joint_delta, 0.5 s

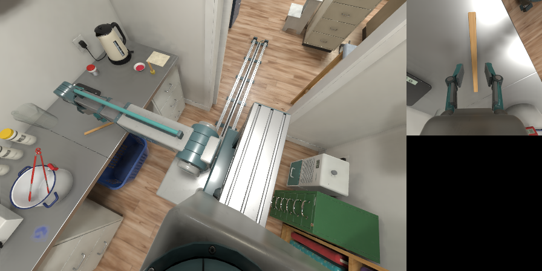R joints 1 87 76 124 0 -88 -52, 708 -9 92, -1 -1 -100, -78 63 0, 45. Torso joints 712. Base. Camera -22 119 825, 15 -33 -93, -92 -40 0

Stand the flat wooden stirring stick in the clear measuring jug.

R498471503502499529497497 B500500500
